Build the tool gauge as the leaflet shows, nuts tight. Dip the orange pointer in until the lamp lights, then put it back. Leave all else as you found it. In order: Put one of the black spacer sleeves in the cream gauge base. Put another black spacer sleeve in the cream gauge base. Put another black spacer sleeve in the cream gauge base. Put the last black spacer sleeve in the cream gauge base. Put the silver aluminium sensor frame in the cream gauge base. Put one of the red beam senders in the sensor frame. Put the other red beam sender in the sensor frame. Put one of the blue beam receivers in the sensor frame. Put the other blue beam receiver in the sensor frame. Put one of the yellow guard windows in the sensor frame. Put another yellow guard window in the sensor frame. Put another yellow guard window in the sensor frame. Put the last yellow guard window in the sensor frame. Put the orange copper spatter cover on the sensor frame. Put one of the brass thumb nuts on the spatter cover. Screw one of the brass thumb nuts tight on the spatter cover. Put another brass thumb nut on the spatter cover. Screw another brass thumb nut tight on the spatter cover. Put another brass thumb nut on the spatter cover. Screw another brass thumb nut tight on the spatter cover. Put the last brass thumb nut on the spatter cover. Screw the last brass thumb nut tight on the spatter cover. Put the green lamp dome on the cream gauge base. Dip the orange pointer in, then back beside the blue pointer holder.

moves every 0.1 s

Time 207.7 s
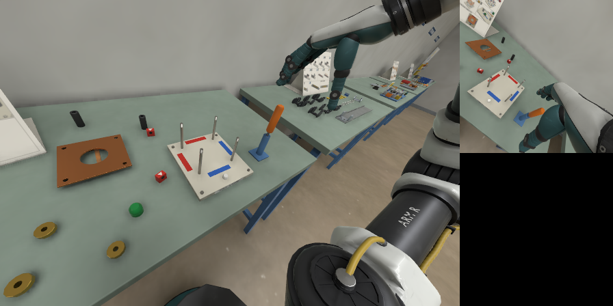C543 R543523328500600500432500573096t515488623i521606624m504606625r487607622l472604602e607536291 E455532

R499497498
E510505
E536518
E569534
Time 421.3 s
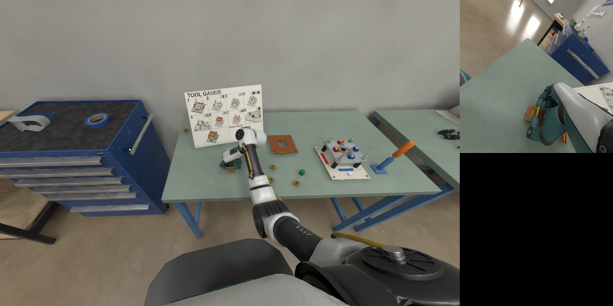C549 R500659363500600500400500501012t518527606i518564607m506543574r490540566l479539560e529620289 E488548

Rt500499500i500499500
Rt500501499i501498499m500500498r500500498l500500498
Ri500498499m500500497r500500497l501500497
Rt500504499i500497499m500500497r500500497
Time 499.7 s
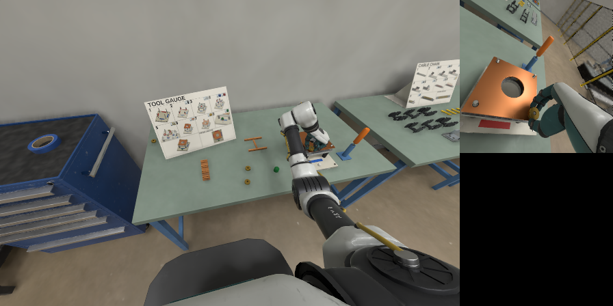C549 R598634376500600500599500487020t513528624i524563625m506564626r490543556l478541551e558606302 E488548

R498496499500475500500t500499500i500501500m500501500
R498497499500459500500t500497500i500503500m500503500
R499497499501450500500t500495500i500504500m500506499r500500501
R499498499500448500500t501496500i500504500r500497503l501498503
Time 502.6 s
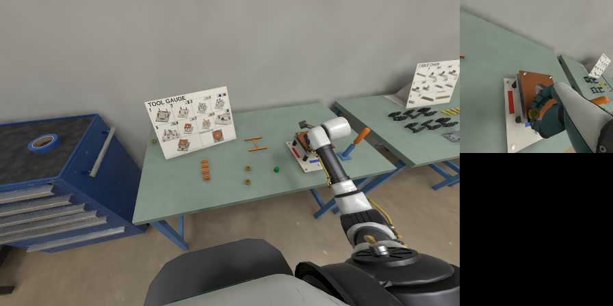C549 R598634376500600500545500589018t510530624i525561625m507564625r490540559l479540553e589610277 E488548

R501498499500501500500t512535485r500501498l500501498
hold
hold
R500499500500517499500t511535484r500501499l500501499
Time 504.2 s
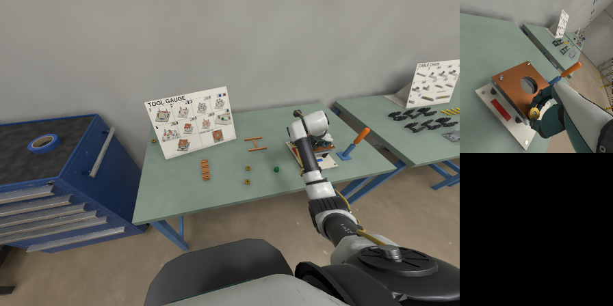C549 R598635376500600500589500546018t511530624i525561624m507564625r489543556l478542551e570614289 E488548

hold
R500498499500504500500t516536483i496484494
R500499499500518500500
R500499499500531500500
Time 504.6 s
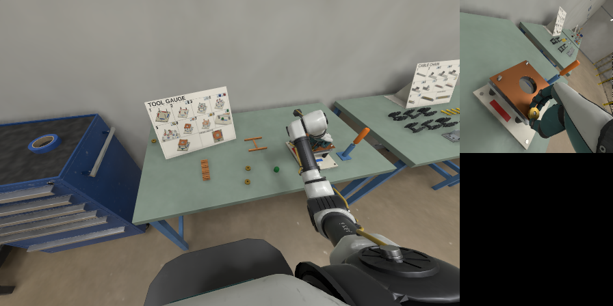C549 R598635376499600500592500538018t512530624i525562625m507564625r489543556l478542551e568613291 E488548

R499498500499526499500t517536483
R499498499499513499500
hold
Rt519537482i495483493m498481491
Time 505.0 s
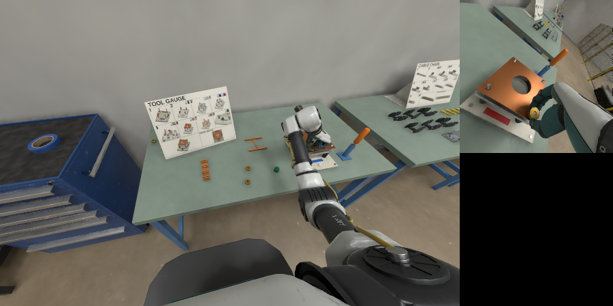C549 R598634376500600499599500517018t511530624i525561625m507564625r489543556l478542551e564611296 E488548

hold
R500498499500510500500
R500499499500527500500
R499498501501531500500i498482493m499486493
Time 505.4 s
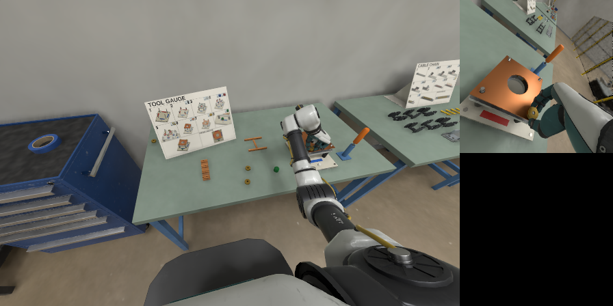C549 R598635376500600499600500501018t513529624i522564625m506560624r489543556l478542551e561609300 E488548

R499498502501519500500i498481493m499488495
Rt517536482m499493496
R500498505i498480492m499493497
hold
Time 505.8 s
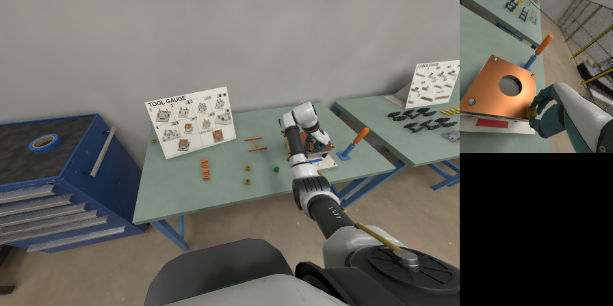C549 R598635376500600499599500485015t513531624i523564625m505557622r489543556l478542551e559606303 E488548

Rt513527489i498484494m500495498
Rt505509498i499494499m500499500
R500497506t500499500i499501500m500501500
R500496505t501497500i499503500m500503500
R499494504t502496500i500505500m500505500
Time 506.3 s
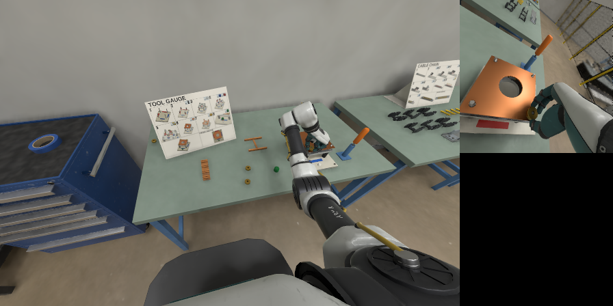C549 R598634376500600499599500485020t510527624i522566625m505559623r489543556l478542551e559606303 E488548

R498487503t505492500i501509500m501512501r500499504l501498503
R498480501500500500500t505493500i501505500m501513501l501497504
R498476499t503496501m501510502r500498507l500499504
R499477498t500500501m501503501r500500504l500499502
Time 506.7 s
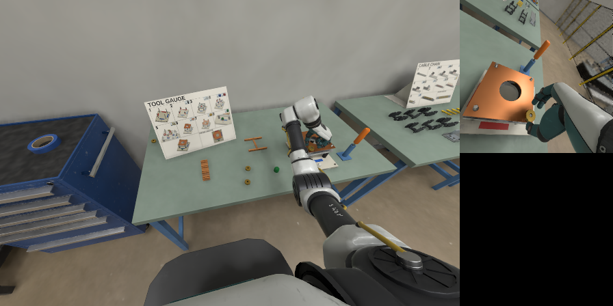C549 R598628376500600499599500484039t516519624i523573625m506573625r490541560l478540555e559604304 E488548

R499481498t499502500m500499501r500500503l500500502
R499487499r500500502
Rr500500502l501500502
R500497499r500500502
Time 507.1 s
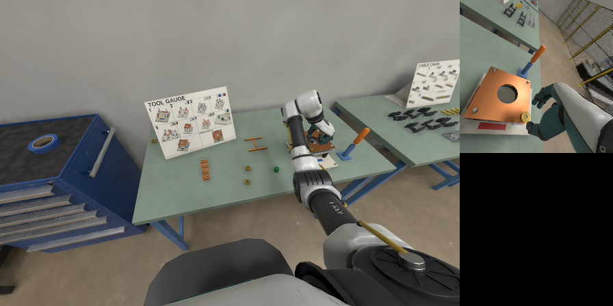C549 R598623376500600499599500485036t515521624i523573625m506572625r490541564l478539557e559602306 E488548

Rl501500502
Rr500499501
Rl500500502
Rl500500501
Rt500495500i500505500m500505500
R497497497500496500500
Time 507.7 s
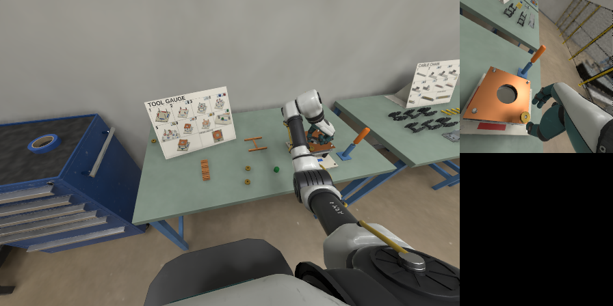C549 R598623376500600499599500485038t515520624i523574625m506573626r490540566l478539560e559602306 E488548

R494496494500491500500
R492495491500486499500
R491495489501483499500
R488498486501482500500
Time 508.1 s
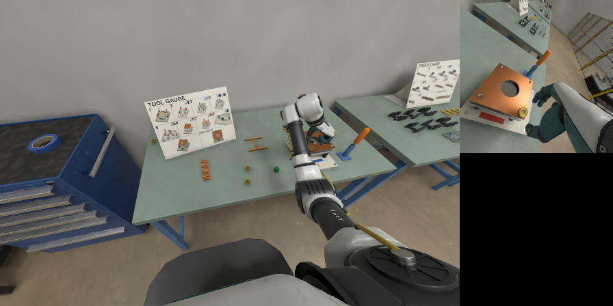C549 R595622373501600500600499505046t515517624i523577625m506577626r490540566l478539560e561608300 E488548

R484502482500482500500
R477510475500484500500
R471518469500487500500
R468523466500489500500
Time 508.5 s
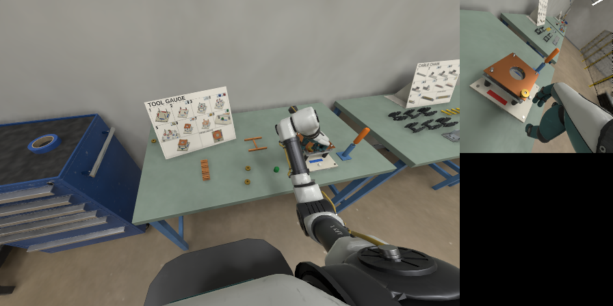C549 R585628363501600501597499526046t515517624i523577625m506577626r490540566l478539560e562617288 E488548

R469523467500491500500
R474519472500493501500
R479515477499495501500
R486510484499496500500
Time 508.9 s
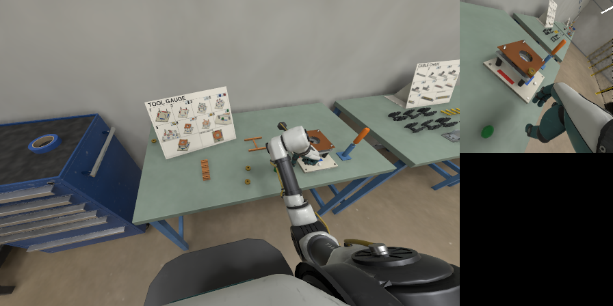C549 R576636353500600500594500535046t515517624i523577625m506577626r490540566l478539560e557626275 E488548

R491506490
R495502495500499500500
hold
hold
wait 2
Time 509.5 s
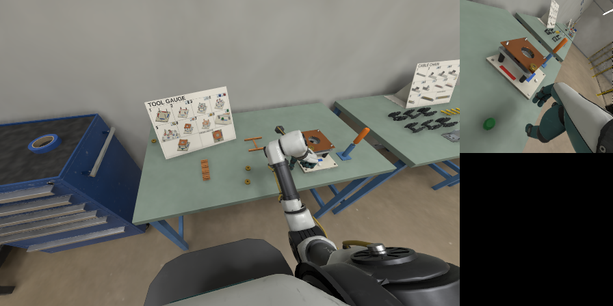C549 R574637351500600500593500537046t515517624i523577625m506577626r490540566l478539560e555628272 E488548

hold
R499499500
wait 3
B501502503
B504508510
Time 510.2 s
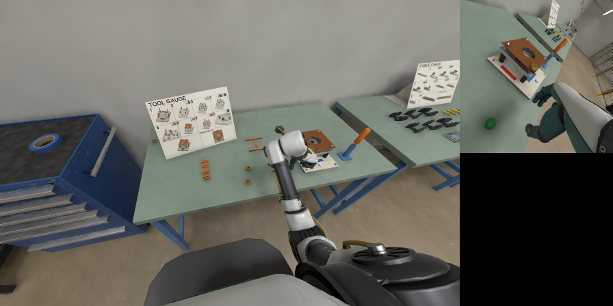C549 R574637351500600500593500537046t515517624i523577625m506577626r490540566l478539560e555628272 E488548

B509516521
R496498501 B514524533
B518532544
B522539554
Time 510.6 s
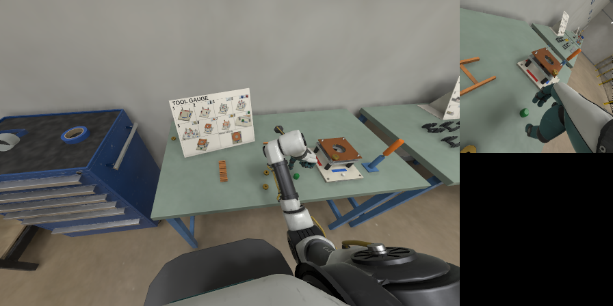C549 R573637351500600500593500537046t515517624i523577625m506577626r490540566l478539560e556628270 E488548

B525545562
B526550567
B528554573
B529556577
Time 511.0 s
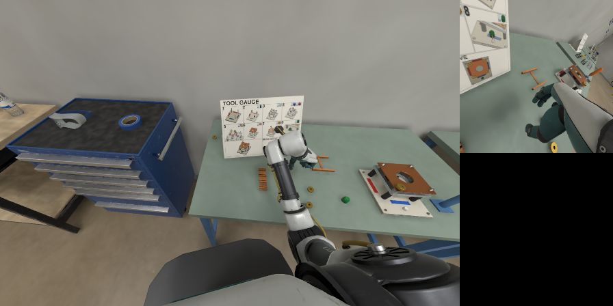C549 R573637351500600500593500537046t515517624i523577625m506577626r490540566l478539560e554628272 E488548

B529557577
B530557577
B529555575
B528554573
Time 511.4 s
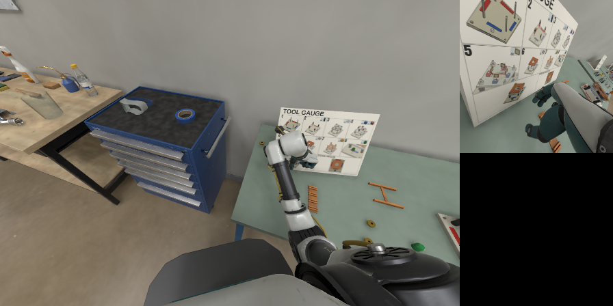C549 R574637351501600500593500537046t515517624i523577625m506577626r490540566l478539560e555628271 E488548

B525549567
B523543559
B520537551
B516530541
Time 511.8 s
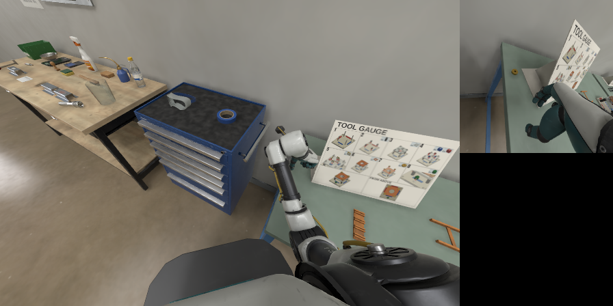C549 R575637351501600500593499537046t515517624i523577625m506577626r490540566l478539560e559628269 E488548

B512522530
B508513518
B503505507
hold
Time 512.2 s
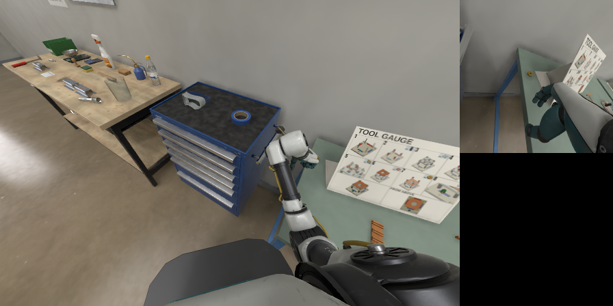C549 R575637351501600500593499536046t515517624i523577625m506577626r490540566l478539560e558628271 E488548

hold
hold
hold
hold
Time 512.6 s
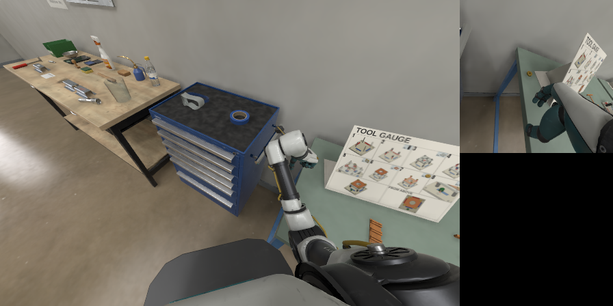C549 R574637351500600500593500537046t515517624i523577625m506577626r490540566l478539560e555628272 E488548

hold
hold
hold
hold
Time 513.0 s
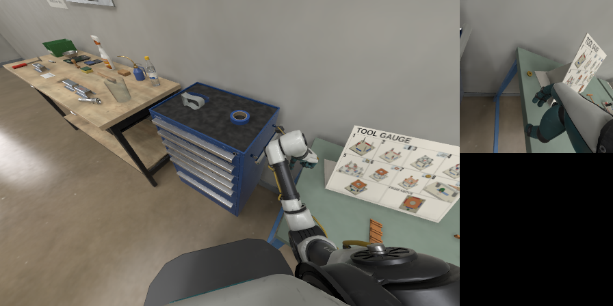C549 R574637351500600500593500537046t515517624i523577625m506577626r490540566l478539560e555628272 E488548

hold
R507502508500501500500
R516507518500502500500
R526511528500502500500
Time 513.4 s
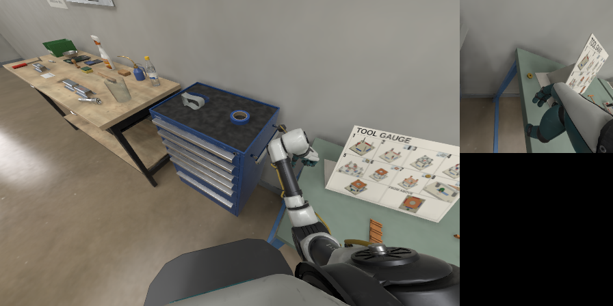C549 R578639355500600500594500535046t515517624i523577625m506577626r490540566l478539560e558626274 E488548

R532514533500503500500
R536515536500503500500
R537515536501503500500
R539512533501503500500
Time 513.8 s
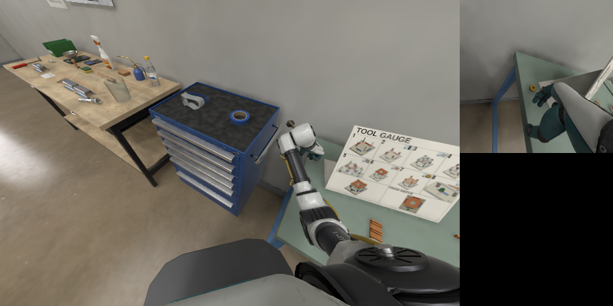C549 R593646370500600499595501531046t515517624i523577625m506577626r490540566l479539560e564620283 E488548

R541508529
R538504522
R533502516
R523500510
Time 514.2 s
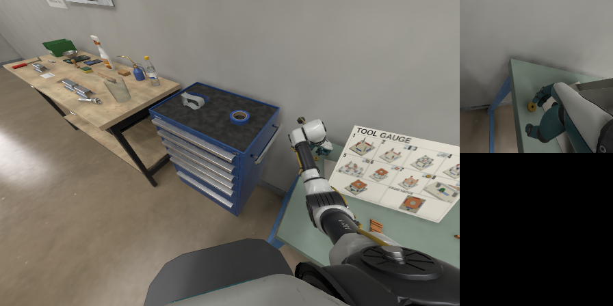C549 R608649379499600499595501530046t515517624i523577625m506577626r490540566l478539560e568612292 E488548

R514499506
R506498502
hold
hold
hold
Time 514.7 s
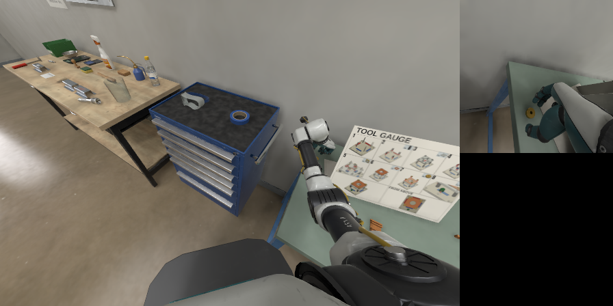C549 R611649380500600500595500530046t515517624i523577625m506577626r490540566l478539560e569610294 E488548

R506503498500504499500t500505500i500495500m500495500
R512509498500508499500
R512515498500508500500i500498500m500498500
R508519499501505500500t501514498i500494499m500494498r500500498l500500498
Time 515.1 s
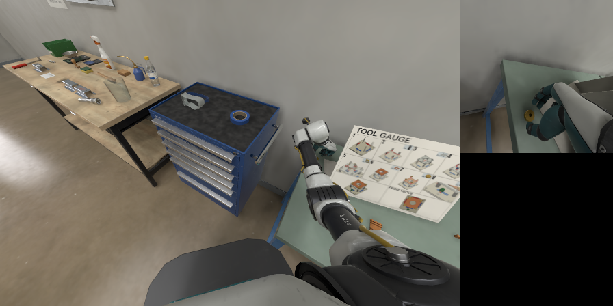C549 R614652380500600500597500524037t515521624i523573625m506573626r490540566l478539560e569608296 E488548

R504517499t500504499i500497499m500497499r501500500l501500500
R501511498t500497500i501500500m500501500r500500501
R499504498t500493501i500503501m500503501l500500501
Rt500495501i500502501
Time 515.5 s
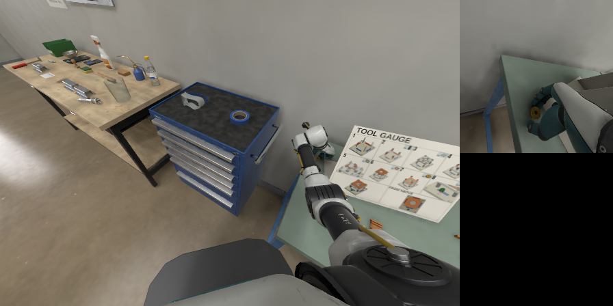C549 R616659380500600500598500521032t515524624i524571625m506571625r490540566l479539559e568608296 E488548

hold
hold
Rt500505500i500494500m500495500
hold
Rt500505500i500494500m500495500
